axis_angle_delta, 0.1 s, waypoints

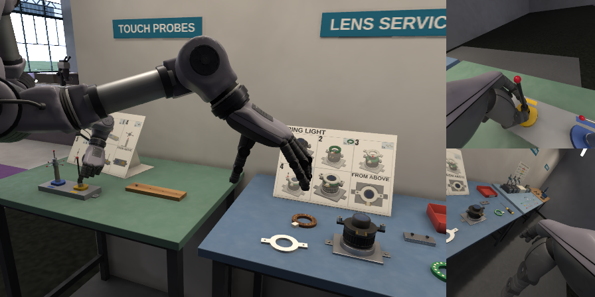R 585 -427 1204, 7 3 -100, 91 -41 5, 96, tips 15 -12 123, 26 105 124, 5 106 125, -16 106 122, -40 102 103. L 185 355 943, -41 7 -91, -7 99 11, 5, tips 14 -33 125, 22 -61 125, 5 -45 63, -12 -43 55, -28 -40 51. Base. Camera 348 -873 1399, 31 91 -28, 95 -32 2

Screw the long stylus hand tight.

right position: -0.1 0.0 -0.1; thumb: 0.0 0.0 0.0
left position: -0.2 0.3 0.0; rotation: 0.00 0.00 1.00 39.1; gripper: 0.8; thumb: 0.0 0.2 0.0; index: 0.0 -0.3 0.0; middle: 0.0 0.0 0.0; ring: 0.0 0.0 0.0; little: 0.0 0.0 0.0
base: -0.1 0.0 0.0
